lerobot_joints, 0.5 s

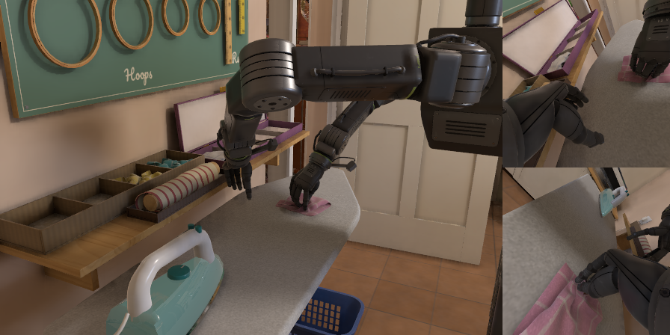R joints 71 37 -109 109 41 -32 11, 430 -23 900, 24 -4 -97, 17 99 0, 0, tips 13 34 104, 22 40 105, 2 39 105, -10 38 102, -23 40 92. L joints 95 44 -123 97 99 -23 0, 525 125 977, -11 -9 -99, -67 74 1, 60, tips 13 -3 105, 18 -76 106, 3 -76 105, -11 -76 102, -23 -75 92. Torso joints 832. Base. Camera -9 1013 1366, 48 -82 -30, -86 -50 0
{"right_j1.pos": 70.8, "right_j2.pos": 36.6, "right_j3.pos": -109.3, "right_j4.pos": 109.4, "right_j5.pos": 41.0, "right_j6.pos": -31.7, "right_j7.pos": 11.1, "right_grip.pos": 0, "right_thumb_x.pos": 12.8, "right_thumb_y.pos": 34.2, "right_thumb_z.pos": 104.3, "right_index_x.pos": 22.1, "right_index_y.pos": 40.0, "right_index_z.pos": 104.8, "right_middle_x.pos": 2.0, "right_middle_y.pos": 38.8, "right_middle_z.pos": 105.5, "right_ring_x.pos": -10.3, "right_ring_y.pos": 38.4, "right_ring_z.pos": 102.1, "right_little_x.pos": -23.2, "right_little_y.pos": 39.9, "right_little_z.pos": 91.9, "left_j1.pos": 94.6, "left_j2.pos": 43.5, "left_j3.pos": -122.9, "left_j4.pos": 97.0, "left_j5.pos": 98.8, "left_j6.pos": -23.0, "left_j7.pos": 0.3, "left_grip.pos": 74, "left_thumb_x.pos": 12.7, "left_thumb_y.pos": -3.4, "left_thumb_z.pos": 104.5, "left_index_x.pos": 17.6, "left_index_y.pos": -75.5, "left_index_z.pos": 105.5, "left_middle_x.pos": 3.3, "left_middle_y.pos": -75.6, "left_middle_z.pos": 105.2, "left_ring_x.pos": -10.7, "left_ring_y.pos": -76.1, "left_ring_z.pos": 102.1, "left_little_x.pos": -22.9, "left_little_y.pos": -75.3, "left_little_z.pos": 91.6, "t1.pos": 832.2, "forward.pos": 0.0, "left.pos": 0.0, "turn_left.pos": 0.0}

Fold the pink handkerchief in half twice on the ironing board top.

{"right_j1.pos": 72.1, "right_j2.pos": 39.5, "right_j3.pos": -108.4, "right_j4.pos": 114.3, "right_j5.pos": 39.9, "right_j6.pos": -34.0, "right_j7.pos": 11.9, "right_grip.pos": 0, "right_thumb_x.pos": 15.0, "right_thumb_y.pos": 55.0, "right_thumb_z.pos": 95.3, "right_index_x.pos": 16.9, "right_index_y.pos": 30.8, "right_index_z.pos": 100.4, "right_middle_x.pos": 3.9, "right_middle_y.pos": 32.3, "right_middle_z.pos": 101.9, "right_ring_x.pos": -10.3, "right_ring_y.pos": 39.1, "right_ring_z.pos": 102.1, "right_little_x.pos": -23.1, "right_little_y.pos": 40.6, "right_little_z.pos": 91.9, "left_j1.pos": 94.6, "left_j2.pos": 43.5, "left_j3.pos": -122.9, "left_j4.pos": 97.1, "left_j5.pos": 98.8, "left_j6.pos": -23.0, "left_j7.pos": 0.3, "left_grip.pos": 74, "left_thumb_x.pos": 12.8, "left_thumb_y.pos": -3.6, "left_thumb_z.pos": 104.5, "left_index_x.pos": 17.6, "left_index_y.pos": -75.5, "left_index_z.pos": 105.5, "left_middle_x.pos": 3.3, "left_middle_y.pos": -76.0, "left_middle_z.pos": 105.4, "left_ring_x.pos": -10.8, "left_ring_y.pos": -75.9, "left_ring_z.pos": 102.1, "left_little_x.pos": -22.9, "left_little_y.pos": -77.0, "left_little_z.pos": 90.9, "t1.pos": 832.2, "forward.pos": -0.1, "left.pos": -0.1, "turn_left.pos": 0.0}
